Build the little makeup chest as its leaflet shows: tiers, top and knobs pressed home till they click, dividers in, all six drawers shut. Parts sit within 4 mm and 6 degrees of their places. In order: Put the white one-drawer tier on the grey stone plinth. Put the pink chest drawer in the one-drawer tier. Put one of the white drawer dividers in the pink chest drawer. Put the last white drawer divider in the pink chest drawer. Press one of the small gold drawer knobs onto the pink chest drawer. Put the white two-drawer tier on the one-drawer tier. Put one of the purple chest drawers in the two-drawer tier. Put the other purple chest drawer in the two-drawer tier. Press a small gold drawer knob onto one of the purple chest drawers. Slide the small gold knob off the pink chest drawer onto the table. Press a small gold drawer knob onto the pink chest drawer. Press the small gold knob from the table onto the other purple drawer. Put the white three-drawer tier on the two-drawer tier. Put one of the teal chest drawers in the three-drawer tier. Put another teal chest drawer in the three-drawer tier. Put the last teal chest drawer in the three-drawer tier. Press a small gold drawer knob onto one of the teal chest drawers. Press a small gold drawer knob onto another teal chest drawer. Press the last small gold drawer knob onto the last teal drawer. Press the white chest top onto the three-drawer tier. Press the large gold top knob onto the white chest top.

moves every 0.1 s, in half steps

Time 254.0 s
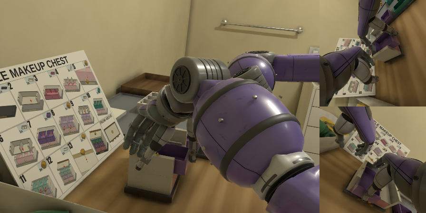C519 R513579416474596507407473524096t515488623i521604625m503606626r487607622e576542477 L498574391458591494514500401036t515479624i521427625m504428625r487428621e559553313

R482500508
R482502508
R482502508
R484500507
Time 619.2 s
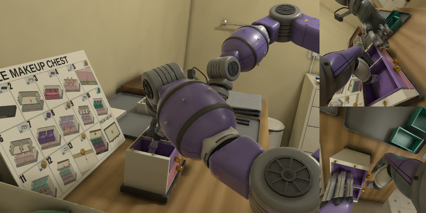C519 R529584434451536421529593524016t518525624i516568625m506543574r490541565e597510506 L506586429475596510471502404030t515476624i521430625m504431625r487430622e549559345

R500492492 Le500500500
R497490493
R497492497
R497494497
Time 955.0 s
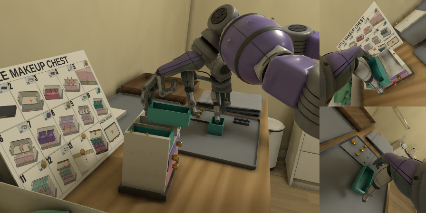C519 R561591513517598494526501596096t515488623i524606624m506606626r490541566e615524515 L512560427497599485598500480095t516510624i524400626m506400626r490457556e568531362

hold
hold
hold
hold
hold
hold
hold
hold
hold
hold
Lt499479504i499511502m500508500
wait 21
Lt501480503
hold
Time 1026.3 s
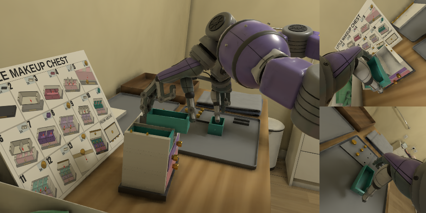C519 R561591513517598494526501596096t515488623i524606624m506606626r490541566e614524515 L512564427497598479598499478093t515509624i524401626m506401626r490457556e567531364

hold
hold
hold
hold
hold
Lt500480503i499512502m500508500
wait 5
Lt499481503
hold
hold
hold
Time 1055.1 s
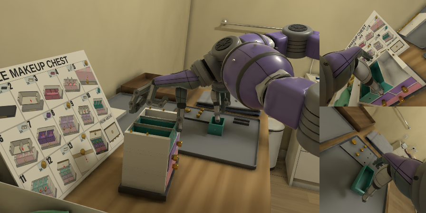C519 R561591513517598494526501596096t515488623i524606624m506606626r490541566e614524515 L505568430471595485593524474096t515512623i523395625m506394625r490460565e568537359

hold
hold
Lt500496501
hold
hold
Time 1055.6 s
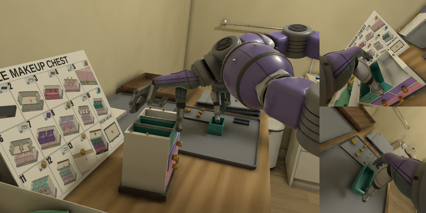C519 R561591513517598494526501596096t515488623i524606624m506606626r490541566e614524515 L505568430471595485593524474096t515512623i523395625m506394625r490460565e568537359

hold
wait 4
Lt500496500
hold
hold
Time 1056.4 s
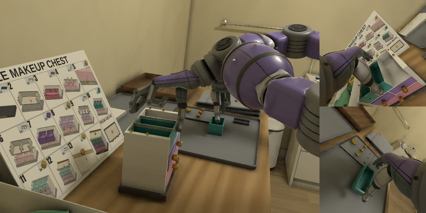C519 R561591513517598494526501596096t515488623i524606624m506606626r490541566e614524515 L505568430471595485593524474096t515512622i523395625m506394625r490460565e568537359

Lt500496501
Lt500496501
hold
hold
hold
hold
hold
hold
hold
hold
hold
hold
hold
hold
hold
hold
hold
hold
hold
hold
hold
hold
hold
Lt501496501
hold
hold
hold
Lt500496501
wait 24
Lt499496501
hold
hold
hold
hold
Lt500496501
hold
hold
hold
hold
hold
hold
hold
hold
Lt501497501
hold
hold
hold
hold
hold
hold
hold
hold
Lt500496501
hold
hold
hold
hold
Lt499496500
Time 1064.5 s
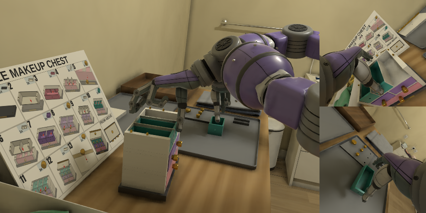C519 R561591513517598494526501596096t515488623i524606624m506606626r490541566e614524515 L505568429471595485593524474096t515512623i523395625m506394625r490460565e568537359

hold
hold
hold
Lt500497501
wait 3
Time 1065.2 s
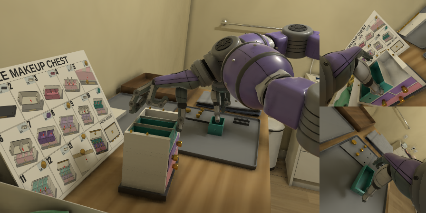C519 R561591513517598494526501596096t515488623i524606624m506606626r490541566e614524515 L505568430471595485593524474096t515511622i523395625m506394625r490460565e568537359

hold
hold
Lt501496501
hold
hold
hold
hold
hold
hold
hold
Lt500496501
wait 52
Lt499497501
hold
hold
hold
hold
hold
Lt500496501
hold
hold
hold
hold
Lt501496501
hold
Lt501496500
hold
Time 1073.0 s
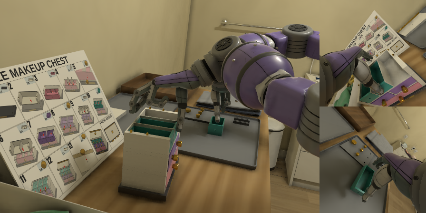C519 R561591513517598494526501596096t515488623i524606624m506606626r490541566e614524515 L505568429471595485593524474096t516511623i523395625m506394625r490460565e568537359

hold
Lt500496501
hold
hold
hold
hold
hold
hold
hold
hold
hold
Lt500496501
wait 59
L500494500
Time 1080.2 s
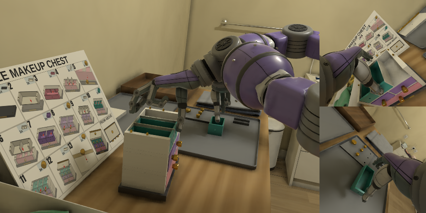C519 R561591513517598494526501596096t515488623i524606624m506606626r490541566e614524515 L505568429471595485593524474096t515511622i523395625m506394625r490460565e568537359

L502488499
L505484495500502500500
L506482493498504500500
L505482489498510500500
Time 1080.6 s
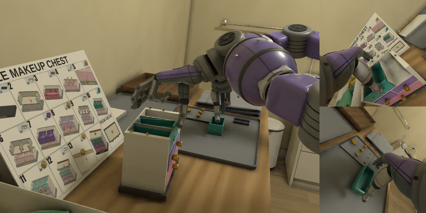C519 R561591513517598494526501596096t515488623i524606624m506606626r490541566e614524515 L506564428471595485593524472096t516508623i523395625m506394625r490460565e568536358

L502484482496518499500t499500500
L498484475494528499500t499504500
L496484472494534499500t500504500e511486451
L494486472494534501500t500503500r500500501
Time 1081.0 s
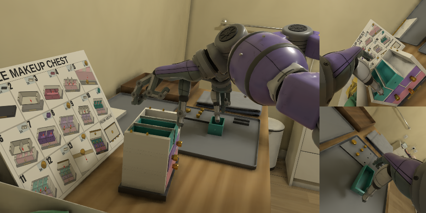C519 R561591513517598494526501596096t515488623i524606624m506606626r490541566e614524515 L506561424469594487586522455096t515512623i523395625m506394625r490460565e570534350

L494488472492536500500
L494488472492536498500
L493486470494536499500
L494486472494536499500
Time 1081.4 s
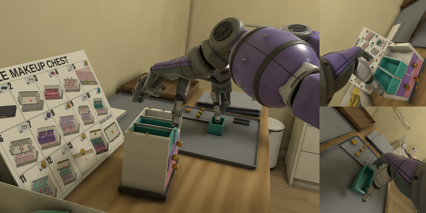C519 R561591513517598494526501596096t515488623i524606624m506606626r490541566e615524515 L504558417466594491569519430096t515512623i523395625m506394625r490460566e573532341

L494490472494536499500
R498502500 L494494472492536498500
R498506501 L494496472492536498500e508490481
R496508501502500500500 L493496476494536501500
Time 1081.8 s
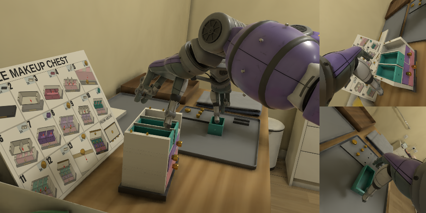C519 R561592513517598494527501596096t515488623i524606624m506606626r490541566e614524515 L503557412465593495548514413096t515512623i523395625m506394625r490460566e575530336

R495510503 L495500478494534501500
R496510501502502500500 L495502478492534500500
R498510501 L493504478492536498500
R498512501 L493504478492536498500
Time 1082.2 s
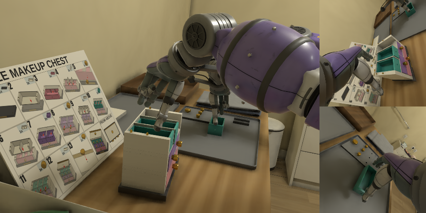C519 R560594514517598495528500596096t515488623i524606624m506606626r490541566e613525514 L501557407465594500524509403096t515512623i523395625m506394625r490460566e575531336

R498514501 L495502478492536500500
R500514500 L493504478492536500500
R500512500 L491504477492536500500
R500512500 L493506478492536498500
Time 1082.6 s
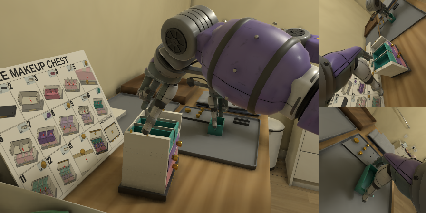C519 R560597514517598495527500596096t515488623i524606624m506606626r490541566e613527514 L500558402465594504497503400096t515512623i523395625m506394625r490460566e574531339

R500510500 L493504478492534498500
R500508500 L494502482494526501500
R500506500 L494500488496520501500
R500504500 L499502494
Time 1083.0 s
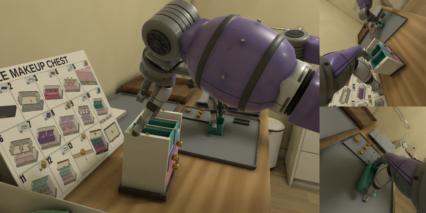C519 R560598514517598495527500596096t515488623i524606624m506606626r490541566e613528514 L499558399466594507480500402096t515512623i523395625m506394625r490460566e571530345

R500502500 L500502498
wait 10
Rt500501500
hold
Rt500500499
Rt500499499
Rt499497499
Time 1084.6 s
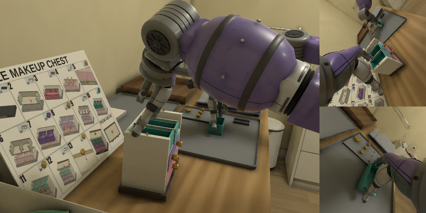C519 R560598514517598495527500596096t515486621i524606624m506606626r490541566e613528514 L499558399466594507479500402096t515512623i523395625m506394625r490460566e571530345

hold
Rt500499501
Rt500502502
Rt500508503i500492502m500497500
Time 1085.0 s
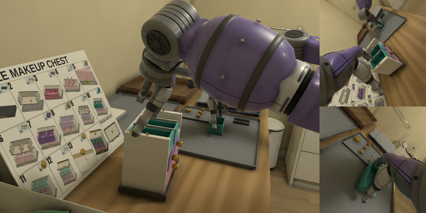C519 R560598514517598495527500596096t515487623i524606624m506606626r490541566e613528514 L499558399466594507479500402096t515512623i523395625m506394625r490460566e571530345

R502500499t500507502i500490502m500495500
R504500499i500491501
R504500501t500503501i500499501m500496500
Rm500496500
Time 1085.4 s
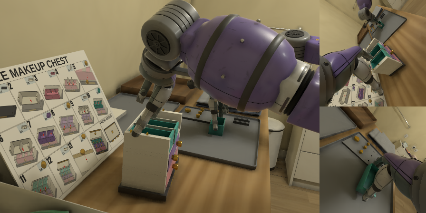C519 R560598514517598495527500596096t514489623i524602625m506601626r490541566e613528514 L499558399466594507479500402096t515512623i523395625m506394625r490460566e571530345

R500500500m500501500
Rt501511503i499492501m500498500
Rt501519504i499488502m500494501r500500497
Rt501525504i499485502m500489500
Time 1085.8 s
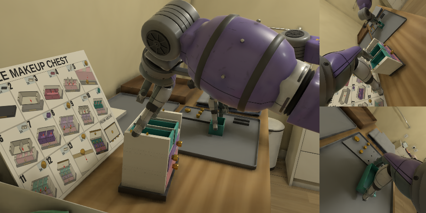C519 R560598514517598495527500596095t515491624i524601625m506601626r490541564e613528514 L499558399466594507479500402096t515512623i523395625m506394625r490460566e571530345

Rr500500497
Rr500500497
hold
Rr500500497
hold
Rt500523503r500501497
hold
R500498500
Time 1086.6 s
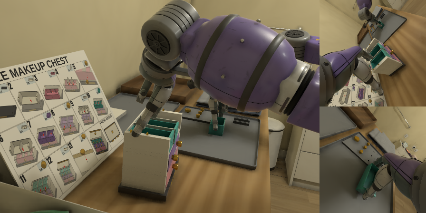C519 R560598514517598495527500596093t514492624i524600625m506601625r490542558e613528514 L499558399466594507479500402096t515512623i523395625m506394625r490460566e571530345

R500494500r500501498
R500490500
R500488498500498500500e499486498
R498484491500492500500
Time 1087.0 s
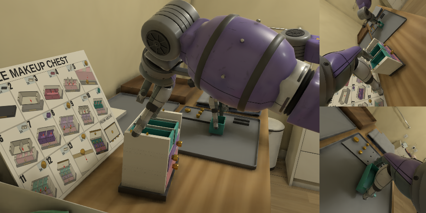C519 R561597514517598495527500596093t514492624i524600625m506601625r490542556e613527514 L499558399466594507479500402096t515512623i523395625m506394625r490460566e571530345

R494480482500488500500
R494476474500482500500
R491470467500478500500
R492470465500474500500
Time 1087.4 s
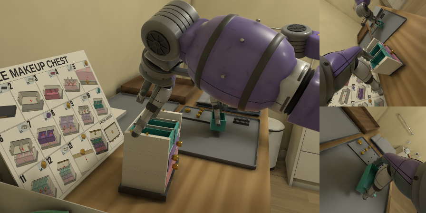C519 R559592508517598498514500599093t514492624i524600625m506601625r490542556e613523514 L499558399466594507479500402096t515512623i523395625m506394625r490460566e571530345

R492472465500474500500
R492472465500474500500
R492472465500474500500
R490470465500474500500
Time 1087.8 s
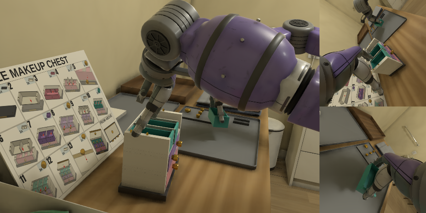C519 R557586501517598501495499600093t514492624i524600625m506601625r490542556e613519513 L499558399466594507479500402096t515512623i523395625m506394625r490460566e571530345

R490470463500474500500
R489470460500474500500e495476487
R489472460500474500500
R487474460498474500500
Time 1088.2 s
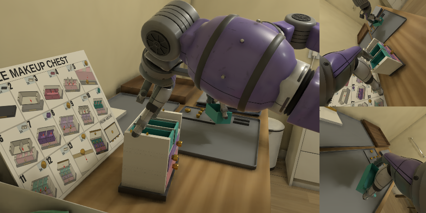C519 R555580493517598505476499597093t514492624i524600625m507601625r490542556e612515510 L499559399466594507479500402096t515512623i523395625m506394625r490460566e571530345

R487474460498474500500
R487476460500474500500t501521503m499489500r500501500
R485476458500474500500
R484476455500474500500e492482482
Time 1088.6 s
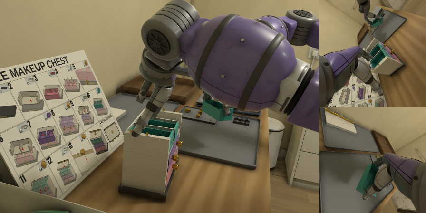C519 R552574484516598508457500590093t514492624i524600625m506600625r490543556e610512507 L499558399466594507479500402096t515512623i523395625m506394625r490460566e571530345

R484476455500474500500
R486476456500474502500
R486476456500474500500
R485474458500474500500
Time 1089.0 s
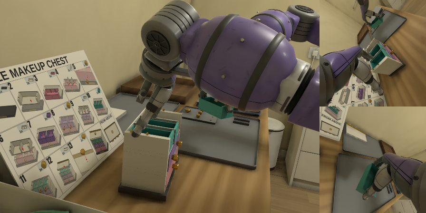C519 R548569475514598511440499580093t514492624i524600625m506600625r490543556e608509503 L499559399466594507479500402096t515512623i523395625m506394625r490460566e572529345

R485476460498476500500
R492484473498484500500
hold
R500500500500500502500
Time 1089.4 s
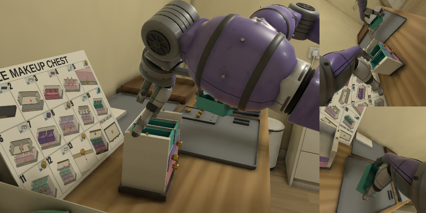C519 R546566469513598512431500572093t514492624i524600625m506600625r490543556e608507501 L499558399466594507479500402096t515512623i523395625m506394625r490460566e572529345

Re502492499
hold
hold
R494490482500490500500
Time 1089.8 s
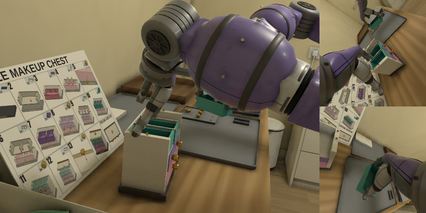C519 R546566469512599512431500573093t514492624i524600625m506600625r490543556e608506501 L499558399466594507479500402096t515512623i523395625m506394625r490460566e571530345

R485480466500478500500
R483476457500474500500t499521503i500487502m500490501
R483478459500476500500
R478482462500478500500
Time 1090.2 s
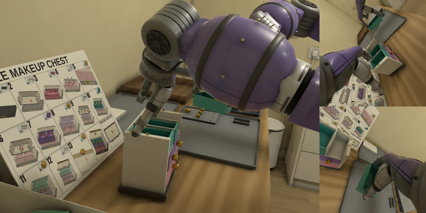C519 R543561461510599514420500560093t514492624i524600625m506600626r490543556e606505498 L499558399466594507479500402096t515512623i523395625m506394625r490460566e571530345

R476484464500478500500
R472490463500480500500
R470492462500480500500
R465496465500482500500t502521503m500489500e488500471
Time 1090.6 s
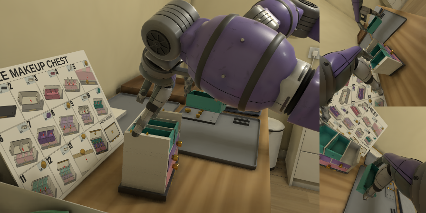C519 R537559453508598515412500547093t513492624i524600625m506601626r490543556e604505492 L499558399466594507479500402096t515512623i523395625m506394625r490460566e571530345

R462498469500482502500
R462500469500484502500
R463500467500484502500
R463500467500484500500
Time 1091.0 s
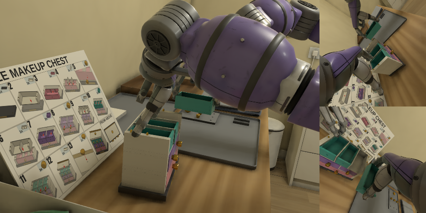C519 R528559447506598516407500536093t514492624i524600625m507600626r490543556e601507485 L499558399466594507479500402096t515512623i523395625m506394625r490460566e571530345

R463500467500484500500
R464500471500486502500
R465500473500486502500
R470502479500490502500
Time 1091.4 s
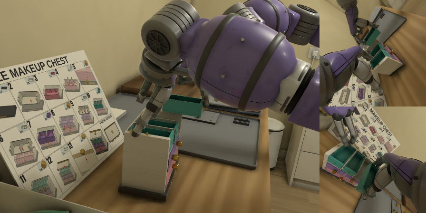C519 R521559441504598517404500527093t514492624i524600625m507600626r490543556e598509478 L499558399466594507479500402096t515512623i523395625m506394625r490460566e571530345

R476504486500492502500
R481506495
R484506500e494520490
R489504504500500500500
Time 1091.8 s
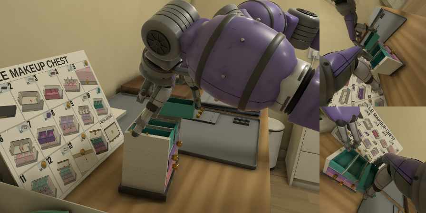C519 R516560439503598517402499522093t514492624i524600625m507600626r490543556e597512474 L499558399466594507479500402096t515512623i523395625m506394625r490460566e571529345

R493504504
hold
R498500500
hold
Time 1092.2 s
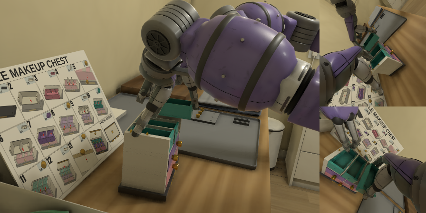C519 R515560439503598517402500522093t514492624i524600625m507600626r490543556e597514473 L499558399466594507479500402096t515512623i523395625m506394625r490460566e572529345

hold
hold
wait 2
R500502500502502500500t502520503m499489501e498514500
R500504500
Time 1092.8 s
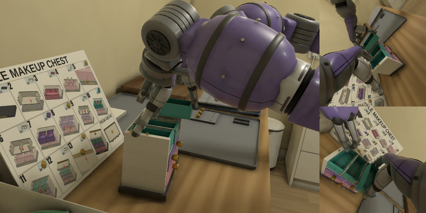C519 R515561439503598518403499522093t515492624i524600625m506600626r490543556e596515473 L499558399466594507479500402096t515512623i523395625m506394625r490460566e571530345

R500506500502502499500
R500504500e497510495
R500504500
hold
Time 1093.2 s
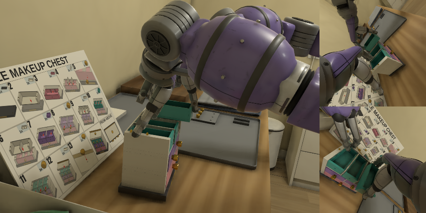C519 R515561439504598518403500523093t515492624i524600625m506600626r490543556e596517472 L499558399466594507479500402096t515512623i523395625m506394625r490460566e571530345

R500498502
hold
hold
Rt500521503m499490500
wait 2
R500502500
